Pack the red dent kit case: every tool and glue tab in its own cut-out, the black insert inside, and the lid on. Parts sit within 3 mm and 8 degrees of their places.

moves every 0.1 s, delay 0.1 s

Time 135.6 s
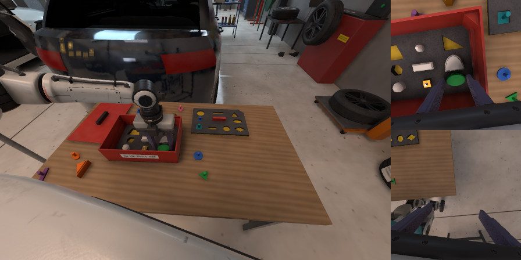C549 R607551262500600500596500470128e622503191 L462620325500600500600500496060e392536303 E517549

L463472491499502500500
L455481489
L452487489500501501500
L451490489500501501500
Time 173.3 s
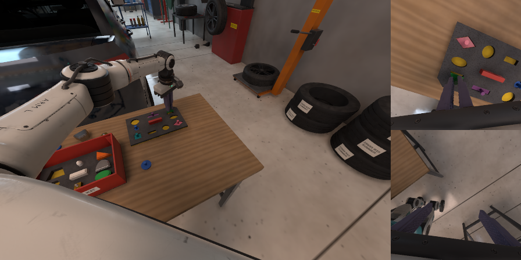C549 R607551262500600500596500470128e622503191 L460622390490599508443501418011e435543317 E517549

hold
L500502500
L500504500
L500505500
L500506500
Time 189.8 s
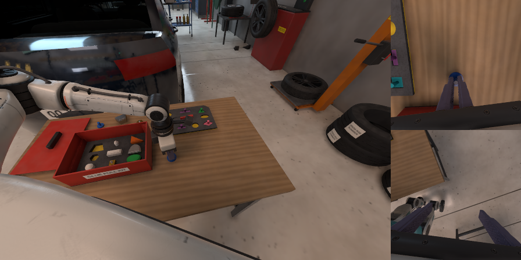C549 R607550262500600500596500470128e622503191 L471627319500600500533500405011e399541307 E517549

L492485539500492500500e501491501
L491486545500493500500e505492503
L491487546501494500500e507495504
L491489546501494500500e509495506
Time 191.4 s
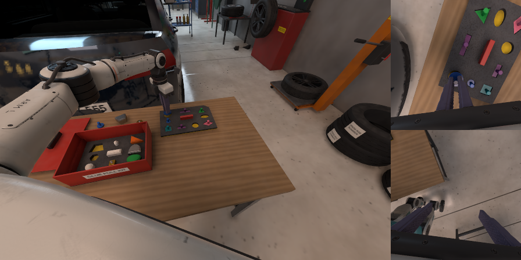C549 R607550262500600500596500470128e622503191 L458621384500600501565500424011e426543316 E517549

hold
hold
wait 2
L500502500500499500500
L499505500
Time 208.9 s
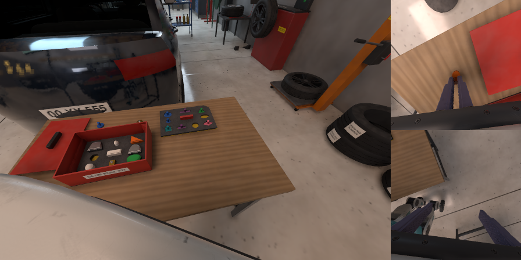C549 R607550262500600500596500470128e622503191 L342626283524597497510500600011e363547221 E517549

L515463508500496500500
L526463515500494499500e500496498
L535469521500494499500e500499500
L541476524500495499500e498498506
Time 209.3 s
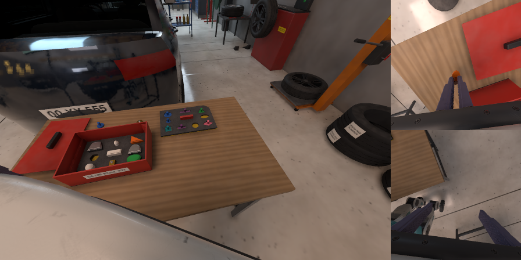C549 R607550262500600500596500470128e622503191 L350611288523597499503500600011e363544219 E517549

L544482525500496499500e497499511
L545486526500496499500
L545489527500496499500
L545491527501496499500
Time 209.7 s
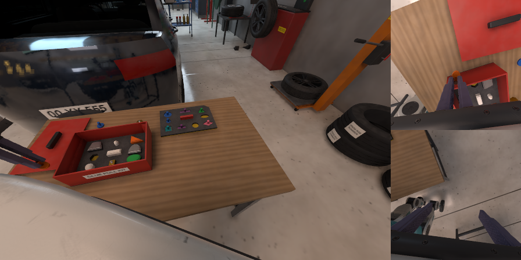C549 R607550262500600500596500470128e622503191 L369603299523597501496500600011e362544223 E517549

L546493526501496499500
L546494526500497500500e497500529
L546495527500497500500
L546496528501497499500
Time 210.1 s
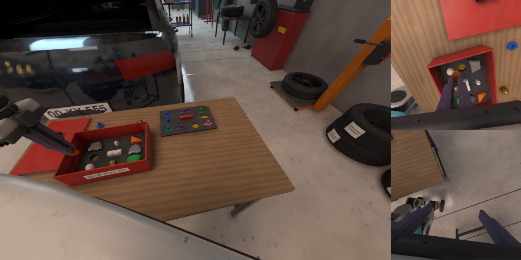C549 R607551262500600500596500470128e622504191 L389601311523597502491500600011e360543234 E517549

L547498526500497499500
L546499526500497499500
L546500527501497500500
L546500527501497500500
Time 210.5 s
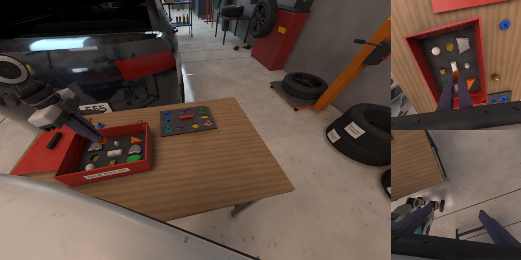C549 R607551262500600500596500470128e622503191 L410600323523597503486501599011e361539251 E517549

L546500527501497499500
L546501527501497499500
L546502527500497500500
L546502527500497500500
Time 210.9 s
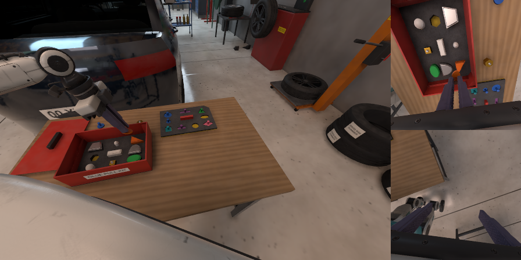C549 R607551262500600500596500470128e622503191 L431601334523597504482500598011e366536271 E517549

L546503527501497499500
L546504526501497499500
L546504527501496500500
L545505527501496500500e534495534
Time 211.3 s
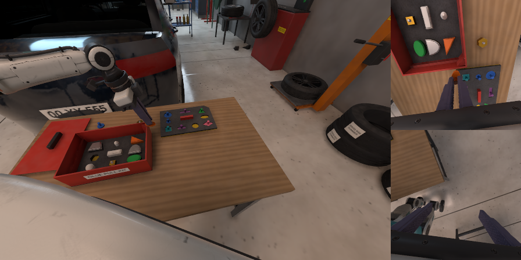C549 R607551262500600500596500470128e622503191 L451602346523597505477501597011e378534290 E517549

L545505527501497499500e536495531
L545505527501497499500
L546507527501497500500
L546508527501497500500
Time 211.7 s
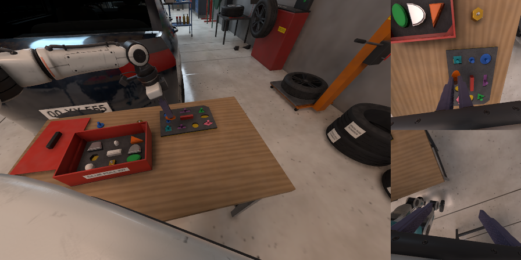C549 R607550262500600500596500470128e622503191 L471604358523597506472501596011e395532305 E517549

L545509527501496500500
L544510527501496500500
L544512527501495500500
L544514527502495500500
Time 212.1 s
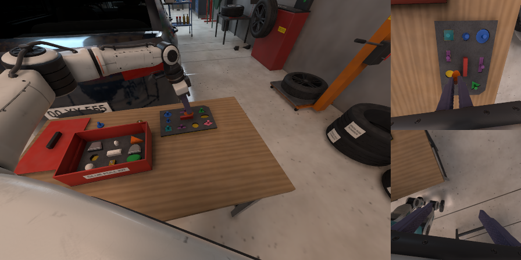C549 R607550262500600500596500470128e622503191 L492608369522597507467501594011e417534315 E517549

L542517526502494500500e555510504
L537521523501494500500e556513499
L523521516501495500500e540513497
L509520508502496500500
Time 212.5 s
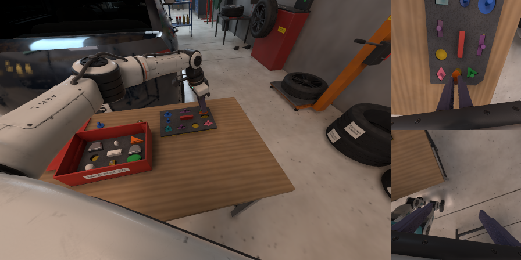C549 R607550262500600500596500470128e622503191 L510617379521597509458501591011e447541317 E517549

L501513504
L500508502500499499500
hold
L500501500
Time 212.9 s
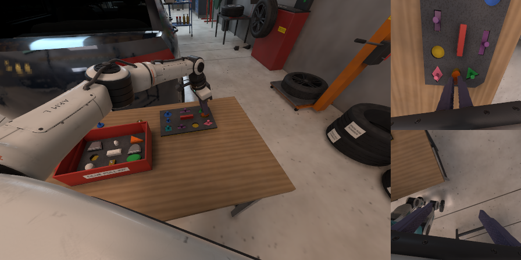C549 R607550262500600500596500470128e622503191 L511621381522597510456500590011e448543317 E517549

hold
hold
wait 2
L500502501
L499505501500499501500
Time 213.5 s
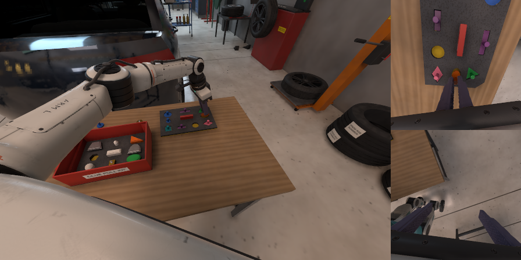C549 R607550262500600500596500470128e622503191 L511621381522597510456500590011e448543317 E517549

L500506500
L500506500
L500506500
L500505500
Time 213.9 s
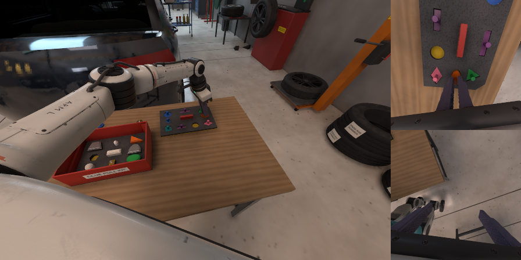C549 R607550262500600500596500470128e622503191 L510623381521597511455500589011e450544316 E517549

L500503501
hold
L500500500
hold
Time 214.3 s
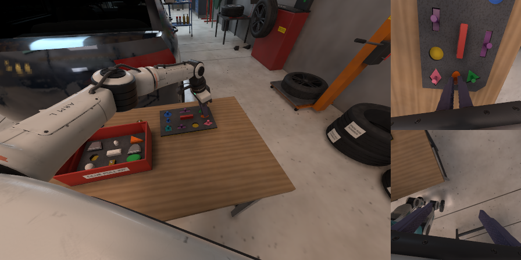C549 R607550262500600500596500470128e622503191 L510625381521597511455500589011e450545316 E517549

hold
L500502500
L500503500500500500514
L500503500500500500509
hold
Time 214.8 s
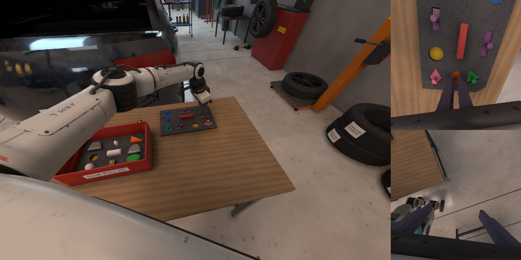C549 R607550262500600500596500470128e622503191 L510626381521597511455500589013e450546316 E517549

hold
hold
hold
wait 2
L494489499500501501500
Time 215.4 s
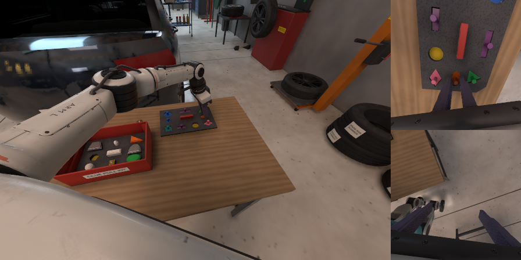C549 R607550262500600500596500470128e622503191 L510626381521597511455500589020e450546316 E517549

L485478498499502502500
L469479497499502502500
L454487494498502503526
L447492494498502503500e453487499
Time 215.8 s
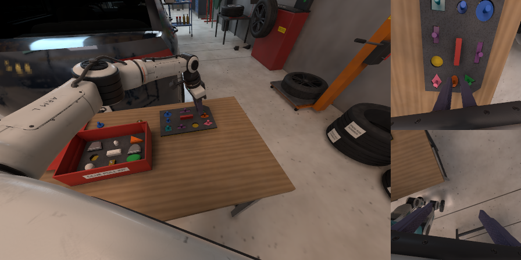C549 R607550262500600500596500470128e622503191 L500619380518598509457499591020e442542317 E517549

L446495494498502502500
L447497494498501502500
L447498493498501502500
L446498494499502502500
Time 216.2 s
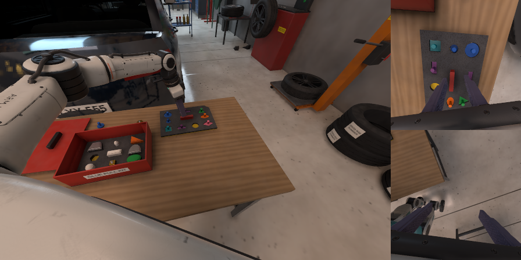C549 R607551262500600500596500470128e622503191 L477617377515599507459500591046e422538316 E517549

L446498494499501502500
L447499494499501502500e467495487
L447499494499501502500e470496487
L447499494499501502500e471498486
